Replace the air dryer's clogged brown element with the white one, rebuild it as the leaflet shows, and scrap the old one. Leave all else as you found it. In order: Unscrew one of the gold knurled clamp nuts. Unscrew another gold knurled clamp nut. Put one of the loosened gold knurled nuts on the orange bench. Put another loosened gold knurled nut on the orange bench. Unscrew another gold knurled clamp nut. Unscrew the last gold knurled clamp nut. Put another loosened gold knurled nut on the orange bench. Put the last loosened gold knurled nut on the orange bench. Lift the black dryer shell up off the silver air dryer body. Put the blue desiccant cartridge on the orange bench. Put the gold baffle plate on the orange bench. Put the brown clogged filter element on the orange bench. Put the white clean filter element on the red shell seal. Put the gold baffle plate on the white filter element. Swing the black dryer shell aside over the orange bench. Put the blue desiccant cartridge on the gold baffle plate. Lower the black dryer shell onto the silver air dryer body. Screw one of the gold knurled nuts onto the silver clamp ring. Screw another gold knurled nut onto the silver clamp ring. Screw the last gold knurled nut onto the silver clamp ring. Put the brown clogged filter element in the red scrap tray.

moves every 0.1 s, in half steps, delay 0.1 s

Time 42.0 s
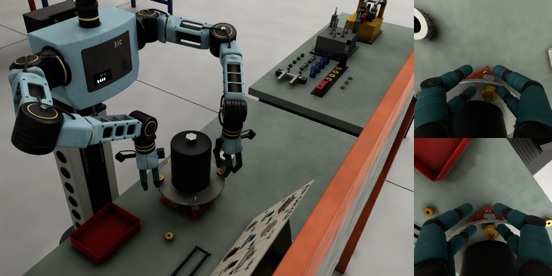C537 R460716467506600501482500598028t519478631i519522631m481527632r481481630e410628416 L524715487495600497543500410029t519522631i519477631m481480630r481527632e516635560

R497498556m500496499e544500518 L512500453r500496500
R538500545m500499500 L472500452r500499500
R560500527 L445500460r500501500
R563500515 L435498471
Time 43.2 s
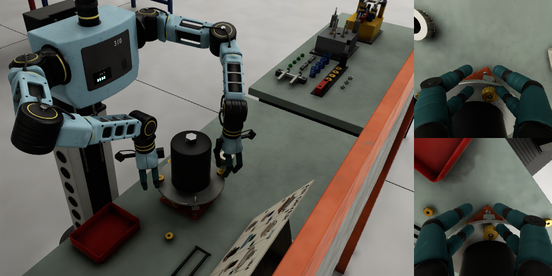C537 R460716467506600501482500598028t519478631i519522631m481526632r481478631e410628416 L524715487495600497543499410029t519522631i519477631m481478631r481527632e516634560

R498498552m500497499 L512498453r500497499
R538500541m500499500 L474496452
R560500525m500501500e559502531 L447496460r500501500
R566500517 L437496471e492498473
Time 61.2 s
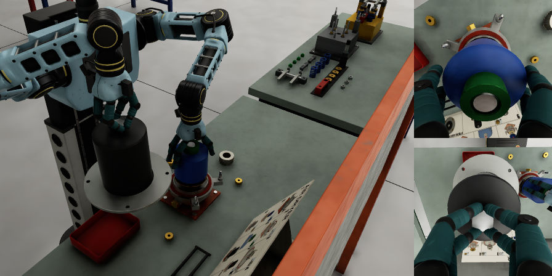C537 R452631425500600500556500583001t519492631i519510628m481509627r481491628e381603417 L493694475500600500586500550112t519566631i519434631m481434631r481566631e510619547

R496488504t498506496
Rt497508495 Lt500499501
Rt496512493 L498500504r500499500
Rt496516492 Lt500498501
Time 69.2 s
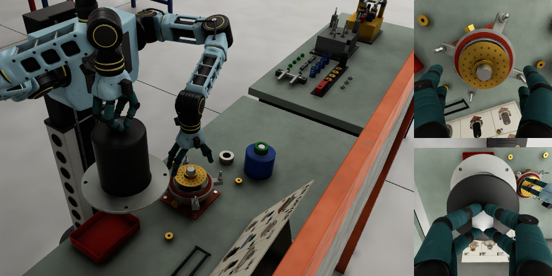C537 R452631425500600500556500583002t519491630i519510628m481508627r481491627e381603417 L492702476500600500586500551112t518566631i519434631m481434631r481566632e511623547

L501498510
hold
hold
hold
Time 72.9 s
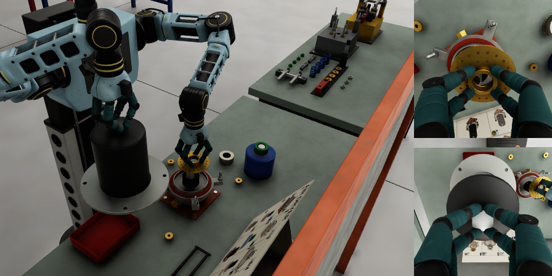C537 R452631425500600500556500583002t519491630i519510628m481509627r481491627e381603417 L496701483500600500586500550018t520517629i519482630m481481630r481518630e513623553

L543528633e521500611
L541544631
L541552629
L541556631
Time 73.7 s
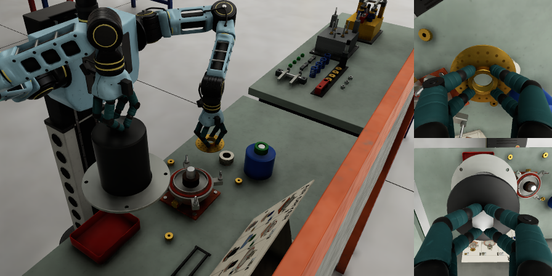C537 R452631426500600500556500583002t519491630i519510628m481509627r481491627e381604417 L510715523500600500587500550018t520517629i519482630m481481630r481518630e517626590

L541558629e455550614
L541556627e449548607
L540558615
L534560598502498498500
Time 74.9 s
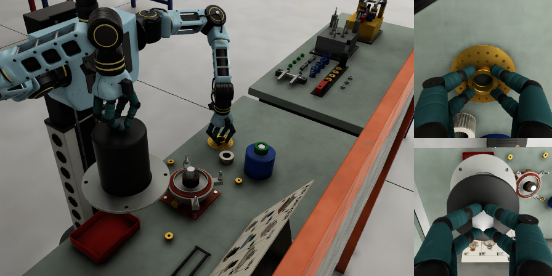C537 R452631426500600500556500583002t519491630i519510628m481509627r481491627e381603417 L521737553500600501586499551018t519517629i519482630m481481630r481518630e507638615

hold
Lt499489496i501522490m501522490r501478490
L498496502t500497499i500507498m500507498r500493498
L498494502t500501500i500499500m500499500r500501500
L498488500t500503500i500496500m500496500r500503500
L493466487t499505500i500494500m500494500r500505500
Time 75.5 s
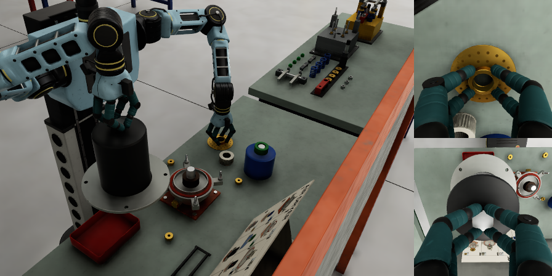C537 R452631426500600500556500583002t519491630i519510628m481509627r481491627e382603417 L520737553500600501586500551021t520518629i519481630m481481630r481520630e507638615

L485442467t499518501i500482500m500483500r500517500
L475428438t499521501i500482500r500517500
L464426411t499513501i500488500m500488500r500512500e534482445
L461430393i500495500m500495500e544480420
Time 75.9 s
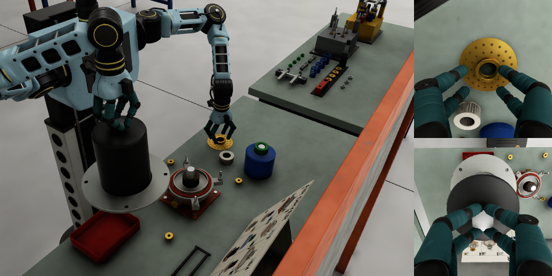C537 R452631426500600500556500583002t519491630i519510628m481509627r481491627e382603417 L519730549501600501586499551049t519533630i519468631m481468631r481533631e508637615

L460436385t500499500r500501500e546480402
L460440383
L456442383
L454440381
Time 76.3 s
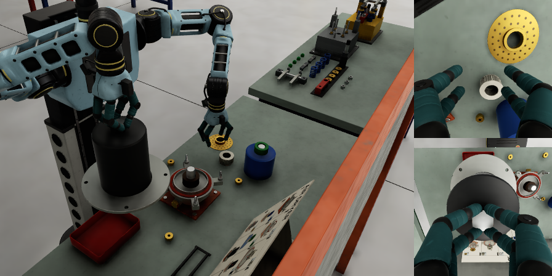C537 R452631426500600500556500583002t519491630i519510628m481509627r481491627e382603417 L513720531501600501586499551059t519538631i519463631m481463631r481537631e514634601

L450440382
L450438380
L450438378e504478375
Re502496502 L450440376
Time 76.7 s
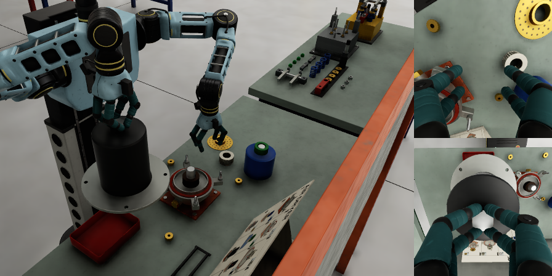C537 R452631426500600500556500583002t519491630i519510628m481509627r481491627e381603417 L506711512501600501586499551058t519538631i519463631m481463631r481537631e518632583

L450444378
L450460376
L452486380
L459530399
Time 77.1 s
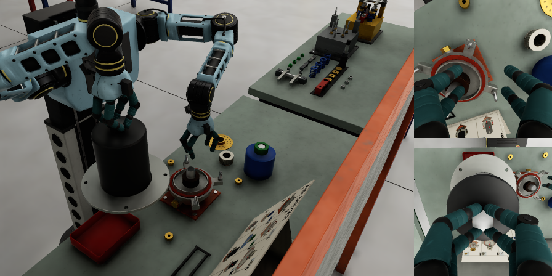C537 R452631425500600500556500583002t519491630i519510628m481509627r481491627e381603417 L499702492500600502586499551058t519538631i519463631m481463631r481537631e517628563

L470566424
L480580457
L490572481
L498556496
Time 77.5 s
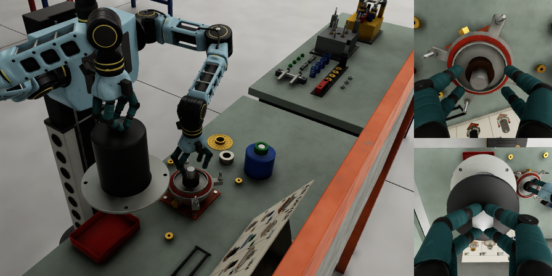C537 R452631425500600500556500583002t519491630i519510628m481509627r481491627e381603417 L493709477500600502586499551058t519538631i519463631m481463631r481537631e512633548

L500544504
L500528504
hold
hold
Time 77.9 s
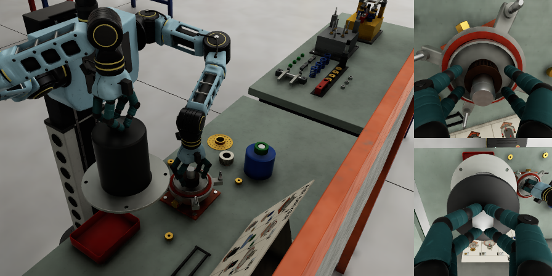C537 R452631426500600500556500583002t519491630i519510628m481509627r481491627e381603417 L493717476500600501586499551058t519538631i519463631m481463631r481537631e511637546

hold
hold
Lt500494500i500506500m500506500r500494500
Lt500488500i500512500m500512500r500488500
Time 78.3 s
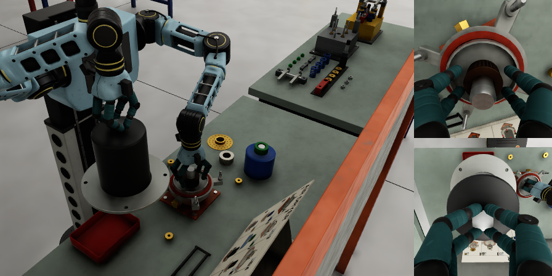C537 R452631425500600500556500583002t519491630i519510628m481509627r481491627e381603417 L493718476500600501586499551058t519538631i519463631m481463631r481537631e511638546

Lt500488500i500512500m500512500r500488500
Lt500498500i500501500m500501500r500499500
Lt500497499i500506499m500506499r500494499
Lt500492498i500514497m500514497r500486497
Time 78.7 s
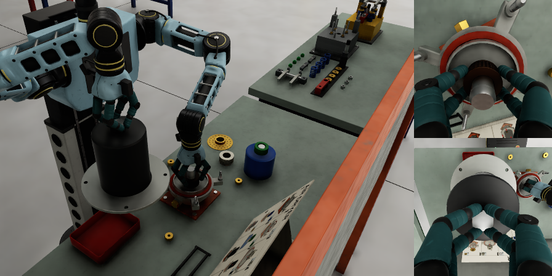C537 R452631425500600500556500583002t519491630i519510628m481509627r481491627e381603417 L493718476500600501586499551041t519528631i519471631m481471631r481529631e511638546

Lt500488497i500520495m500520495r500480495
hold
hold
hold
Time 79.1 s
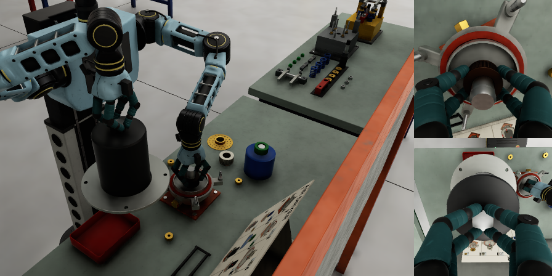C537 R452631425500600500556500583002t519491630i519510628m481509627r481491627e381603417 L493718476500600501586499551038t519527630i519473631m481473631r481528631e511638546

hold
L498494504
L499486506
L500458506
L501430508
L501400518
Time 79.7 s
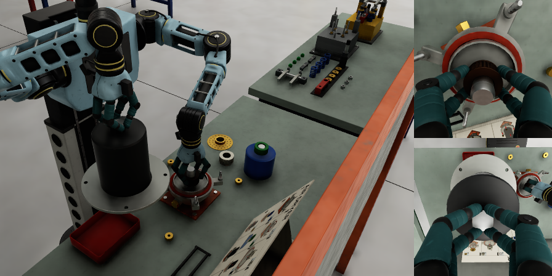C537 R452631425500600500556500583002t519491630i519510628m481509627r481491627e381603417 L493715476500600501586499551038t519527630i519473631m481473631r481528631e511637547

L503390534
L506414568
L509452604
L508490626i500519494m500519494
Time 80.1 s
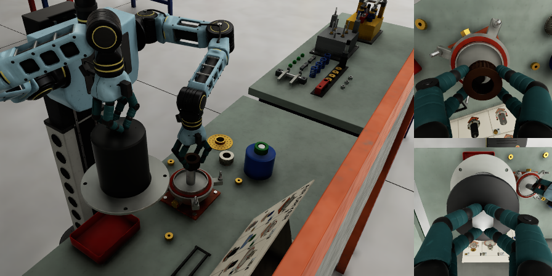C537 R452631425500600500556500583002t519491630i519510628m481509627r481491627e381603417 L494700481501600500586499551036t519525630i519473631m481472631r481527631e514629552

L509514634
L507534634
L507550630
L506570618
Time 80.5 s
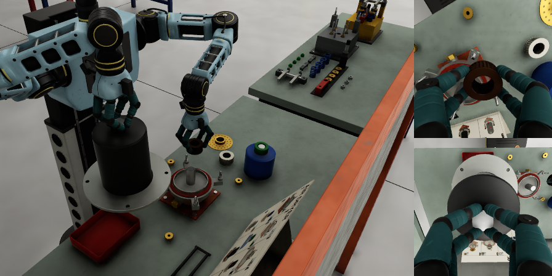C537 R452631426500600500556500583002t519491630i519510628m481509627r481491627e381603417 L495702501501600500586500551036t519525630i519473630m481473630r481527631e518628570

L507588608e499530584
L508602598
L509606590i500517495
L508600578
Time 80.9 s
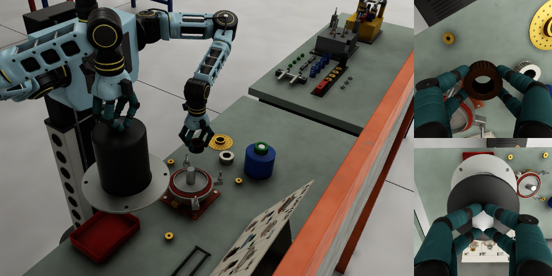C537 R452631426500600500556500583002t519491630i519510628m481509627r481491627e381603417 L497716517500600500586500551036t519526630i519473630m481473630r481527631e518633585

L505590562
L503570542
L500554526
L499540514
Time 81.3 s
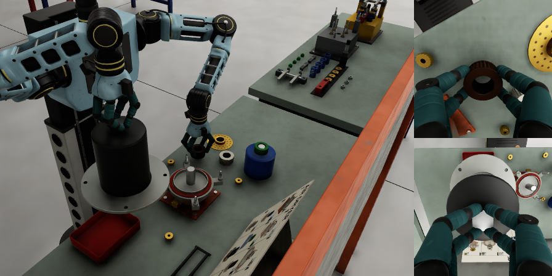C537 R452631426500600500556500583002t519491630i519510628m481509627r481491627e381604417 L498730526500600501586500551036t519526630i519473630m481473630r481527631e517639591

L499534508
L498522504
L498512502498500500500
hold
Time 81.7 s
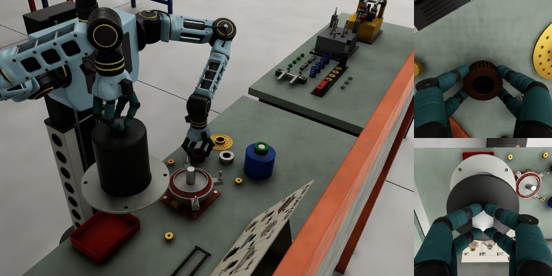C537 R452631426500600500556500583002t519491630i519510628m481509627r481491627e381604417 L498735527500600501586499551036t519525630i519473630m481473630r481527631e517642591

L498502504
Le501494492
hold
hold
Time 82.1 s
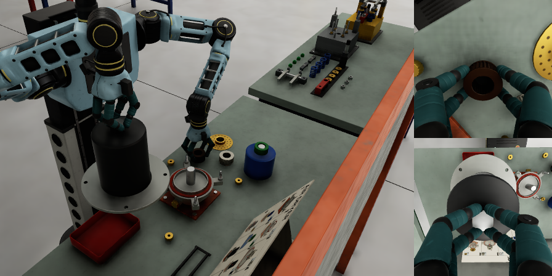C537 R452631426500600500556500583002t519491630i519510628m481509627r481491627e382603417 L498736527500600500586499551036t519525630i519473630m481473630r481527631e517642591

hold
hold
L498500504t499494499i501513496m501514496r501486496
L498498502t500498500i500504499m500505499r500495499
L498496504t500501500i500499500m500499500r500501500
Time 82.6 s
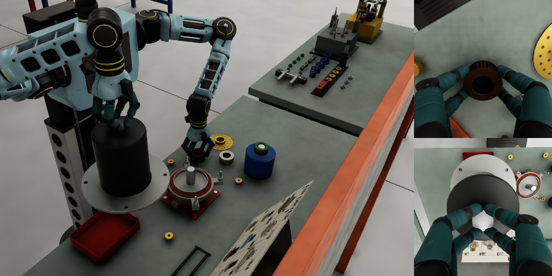C537 R452631426500600500556500583002t519491630i519510628m481509627r481491627e381603417 L498735527500600500586499551036t519526630i519473630m481473630r481528631e517641590

L500488504t500503500i500497500m500497500r500503500
L506466503t500505500i500495500m500495500r500505500
L518444501t500510500i500491500m500491500r500509500
L546436496500496500500t499509501
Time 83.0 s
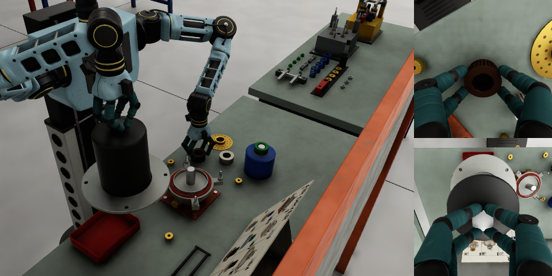C537 R452631426500600500556500583002t519491630i519510628m481509627r481491627e381603417 L499733527500600500586500551044t519530630i519469630m481469631r481531631e517640591

L576442492500492500500t499506501m500495500r500505500
L601456490500490500500
L613468489500490500500
L610476491500490500500
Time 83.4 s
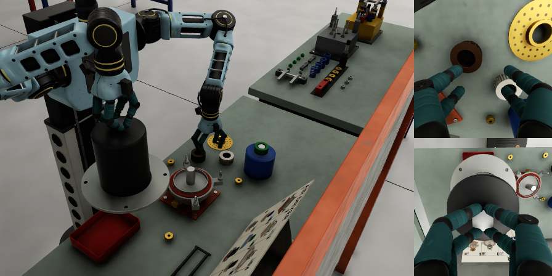C537 R452631426500600500556500583002t519491630i519510628m481509627r481491627e381603417 L511724525500600500584500554058t518537631i519463630m481463631r481537631e516636594

L594482494500492500500
L560488497
L530492502500496498500
L510496503
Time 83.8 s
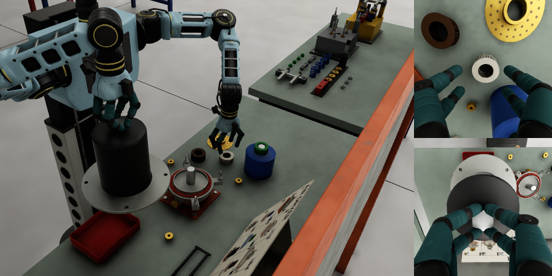C537 R452631426500600500556500583002t519491630i519510628m481509627r481491627e381603417 L525722524499600501582500557058t518537631i519463630m481463631r481537631e517635594

hold
hold
hold
L500526504e503506486
L502550504e504514478
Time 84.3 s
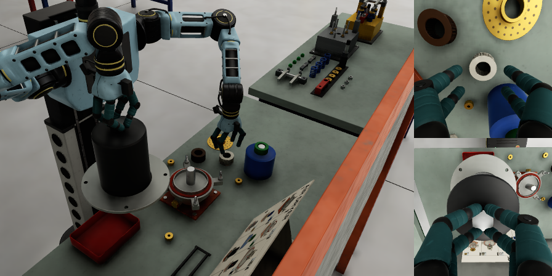C537 R452631426500600500556500583002t519491630i519510628m481509627r481491627e381603417 L526722524500600501581500558058t518537631i519463630m481463631r481537631e517635594

L500564504
L500560504
L498550504
L496538504
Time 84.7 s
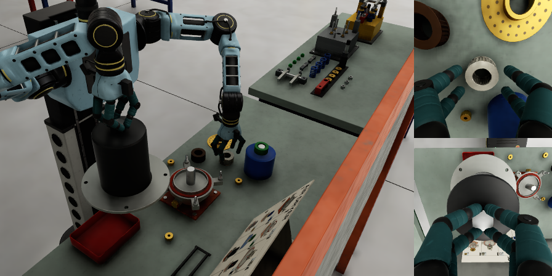C537 R452631426500600500556500583002t519491630i519510628m481509627r481491627e381603417 L526731524500600501581500558058t518537631i519463630m481463631r481537631e517638591

L496524504
L498512504
L498504504
hold
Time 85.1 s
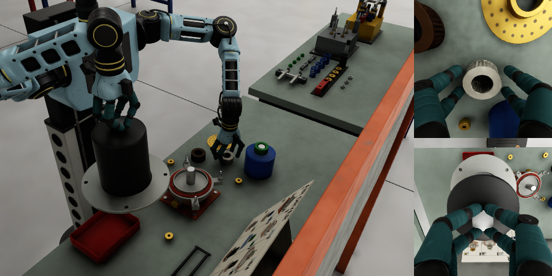C537 R452631426500600500556500583002t519491630i519510628m481509627r481491627e381603417 L526735524500600501581500558058t518537631i519463630m481463631r481537631e517640589

hold
Lt500494500i500506500m500506500r500494500
Lt500488500i500512500m500512500r500488500
Lt500488500i500512500m500512500r500488500
Lt500499500i500501500m500502500r500498500
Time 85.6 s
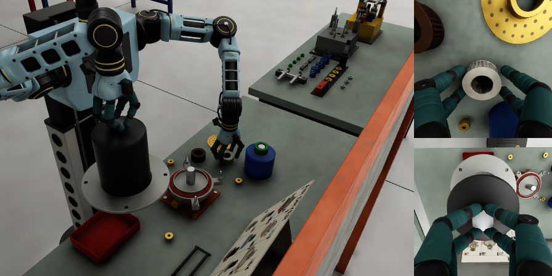C537 R452631426500600500556500583002t519491630i519510628m481509627r481491627e381603417 L526735524500600501581500558044t518530631i519469631m481469631r481531631e517640589

Lt500497499i500506499m500507499r500494499
Lt500492498i500513497m500514497r500487497
Lt500487497i500520495m500520495r500480495
Lt500488497
hold
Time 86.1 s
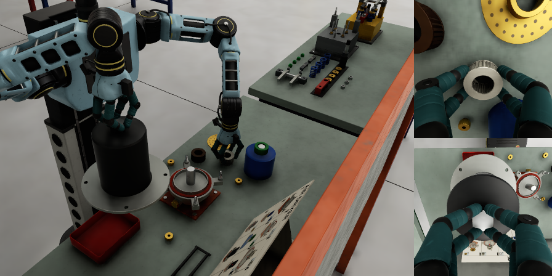C537 R452631426500600500556500583002t519491630i519510628m481509627r481491627e381603417 L526735524500600501581500558037t519527631i519473630m481473631r481527631e517640589

Li500515496r500484495
hold
L498494502m500518494
L496486500m500519494r500488496
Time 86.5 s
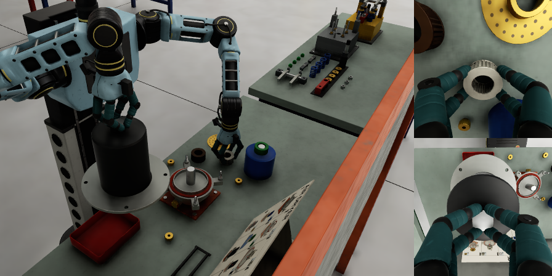C537 R452631426500600500556500583002t519491630i519510628m481509627r481491627e381603417 L526735524500600501581500558034t519527630i519476630m481473631r481523630e517640589

L489466487498502500500
L477446470
L463428445
L450418428500504500500
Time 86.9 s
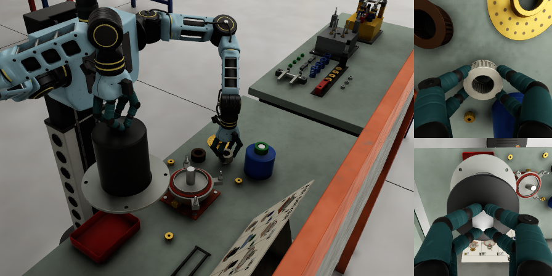C537 R452631426500600500556500583002t519491630i519510628m481509627r481491627e381603417 L524730521500600500582500558033t519527630i519477630m481473631r481523630e517639589

L439416417
L435414413500506500500e506468427
L435416413500506500500
L437418413500506500500
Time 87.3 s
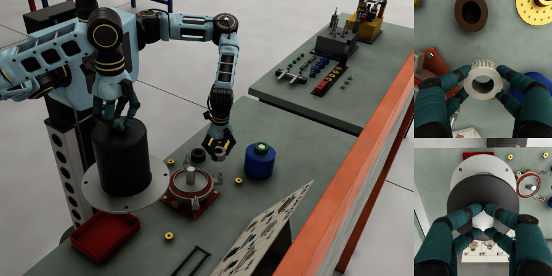C537 R452631425500600500556500583002t519491630i519510628m481509627r481491627e381603417 L515717508500600500583500556033t519527630i519477630m481473631r481523630e518634581

L437418413
L436420409498506500500
L432428403
L429442399498506500500
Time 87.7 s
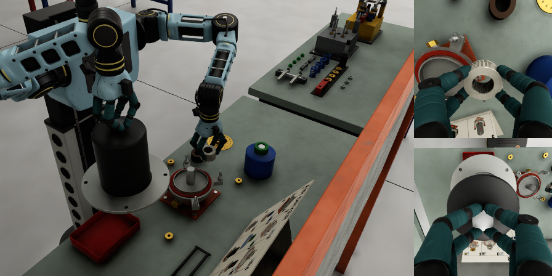C537 R452631426500600500556500583002t519491630i519510628m481509627r481491627e381603417 L506704493501600501585499553033t519527630i519477630m481473631r481523630e518630569

L430462405
L437480419498504500500
L455492448498504500500
hold
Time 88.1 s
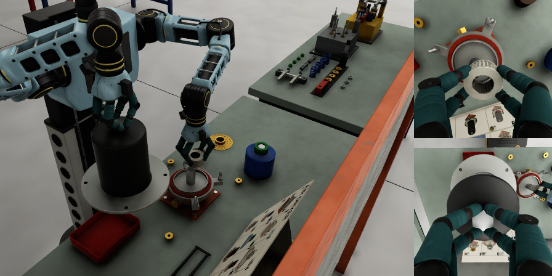C537 R452631425500600500556500583002t519491630i519510628m481509627r481491627e381603417 L495699478500600501586499551033t519527630i519477630m481474631r481523630e514628553

hold
hold
hold
hold
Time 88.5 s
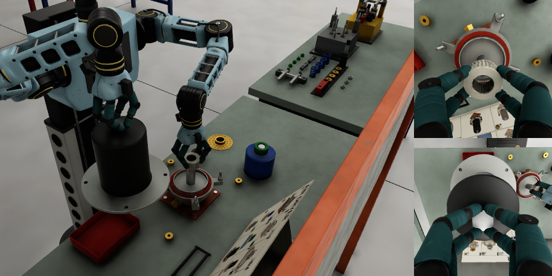C537 R452631426500600500556500583002t519491630i519510628m481509627r481491627e381603417 L493699476500600500586500550033t519527630i519477630m481474631r481523630e512628549

L500506502
L500516502
L498522502
L498522504500500500500
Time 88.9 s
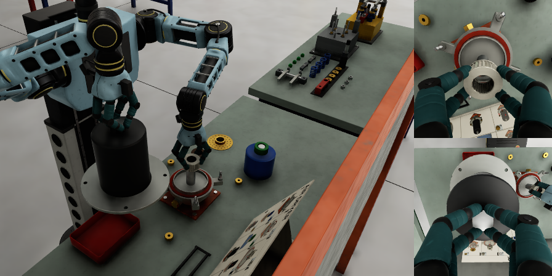C537 R452631425500600500556500583002t519491630i519510628m481509627r481491627e381603417 L493700476500600500586500550033t519527630i519477630m481474631r481523630e512629549

L498522504
L499524506t499489497i501511496m501519494r501489497
L497532506
L497544506e495518488
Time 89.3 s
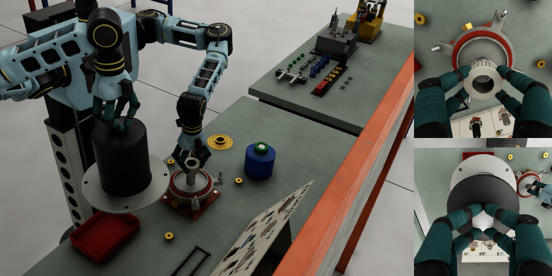C537 R452631426500600500556500583002t518491630i519510628m481509627r481491627e381603417 L493704476500600500586500550033t519527630i519477630m481474631r481523630e512631548

L499552506i501512497m501518494r501489497
L498554504
L499554506
L499550506
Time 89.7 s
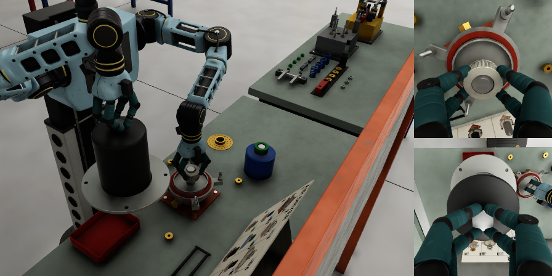C537 R452631425500600500556500583002t518491630i519510628m481509627r481491627e381603417 L493712476500600500586500550035t519527630i519475630m481474631r481524630e512634547

L499536506i501514496m501518494r501486496
hold
hold
hold
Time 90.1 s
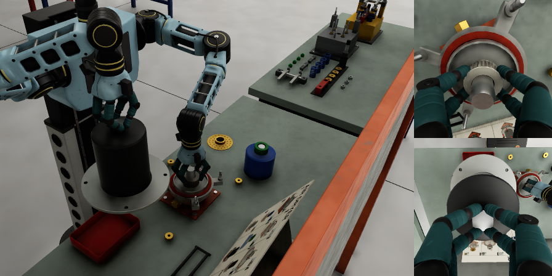C537 R452631425500600500556500583002t518491630i519510628m481509627r481491627e381603417 L493718476500600500586500550036t519527630i519474630m481474630r481526630e511637546

Li501516496m501518495r501484496
Li501516496m501518495r501484496
Lt499492498i501513497m501513496r501488497
L500500504t500497499i500504499m500505499r500496499
L498496504t500501500i500499500m500499500r500501500
L500492504t500503500i500497500m500497500r500503500
L498484504t500505500i500495500m500495500r500505500
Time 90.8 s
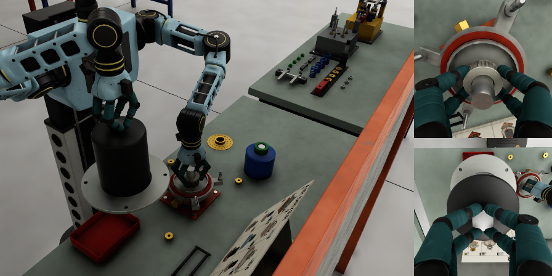C537 R452631425500600500556500583002t518491630i519510628m481509627r481491627e381603417 L493718476500600500586500550039t519528630i519472630m481472631r481528630e511637547

L500458506t500510500i500491500m500490500r500509500
L501428512i500491500m500491500
L511408535t499505501i500494501m500494501
L519404565
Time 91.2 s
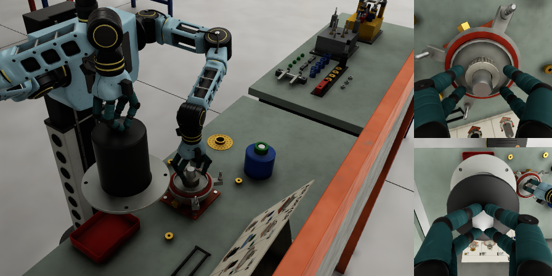C537 R452631425500600500556500583002t518491630i519510628m481509627r481491627e381603417 L493711476500600500586500550057t519537630i519464631m481464631r481536631e512634548

L532432596
L542468621i500501500r500500501
L545504635i500501500m500501500
L546526641e517502629
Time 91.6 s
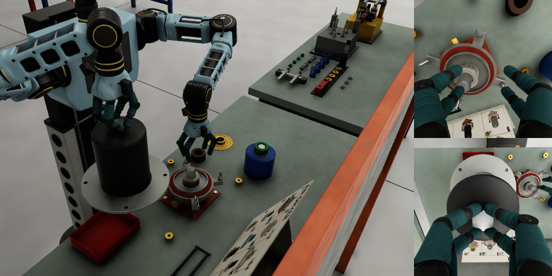C537 R452631426500600500556500583002t518491630i519510628m481509627r481491627e381603417 L499701490501600499586500550058t518537631i519462631m481462631r481537631e516628561

L544540639e506508626
L543548637e498510623
L543552637e488518623
L543552637e480522624
